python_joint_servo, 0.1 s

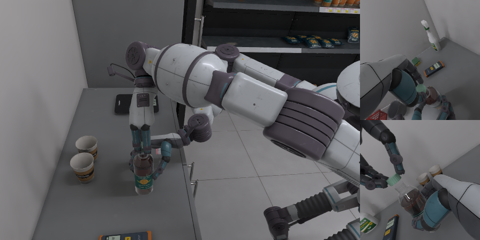R joints -43 128 71 121 16 -47 163, 816 -56 972, 46 78 -43, 86 -50 1, 60, tips 21 19 153, 30 98 154, 6 99 154. L joints 158 -3 -119 58 109 -115 136, 824 -51 1104, -2 2 -100, 0 -100 -2, 25, tips 21 -34 153, 30 -79 154, 5 -79 155. Torso joints 286. Camera 815 488 1618, -15 -77 -62, -99 13 7
right.servo_j([-0.753, 2.240, 1.235, 2.115, 0.274, -0.821, 2.844])
right.gripper.move(0.060)
right.move_thumb(0.021, 0.019, 0.153)
right.move_index(0.030, 0.098, 0.154)
right.move_middle(0.006, 0.099, 0.154)
left.servo_j([2.766, -0.053, -2.070, 1.014, 1.901, -2.011, 2.373])
left.gripper.move(0.025)
left.move_thumb(0.021, -0.034, 0.153)
left.move_index(0.030, -0.079, 0.154)
left.move_middle(0.005, -0.079, 0.155)
torso.move(0.286)

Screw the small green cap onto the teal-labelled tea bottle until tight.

right.servo_j([-0.754, 2.241, 1.235, 2.116, 0.272, -0.822, 2.845])
right.gripper.move(0.045)
right.move_thumb(0.022, 0.033, 0.151)
right.move_index(0.030, 0.090, 0.153)
right.move_middle(0.006, 0.093, 0.153)
left.servo_j([2.754, -0.053, -2.075, 1.022, 1.897, -2.006, 2.381])
left.gripper.move(0.010)
left.move_thumb(0.022, -0.043, 0.151)
left.move_index(0.029, -0.074, 0.153)
left.move_middle(0.006, -0.074, 0.153)
